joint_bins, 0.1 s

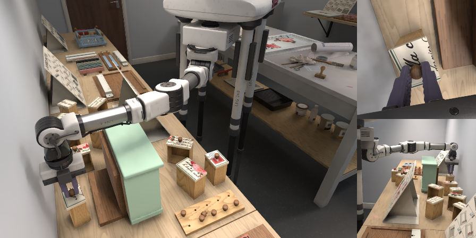R joints -12 96 94 44 83 91 93, 923 -118 126, 0 0 -100, -82 57 0, 16. Torso joints 669. Base. Camera 1205 406 718, -73 -40 -55, -48 88 0

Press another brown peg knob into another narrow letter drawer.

127 128 128 129 128 128 127 1 128 128 128 128
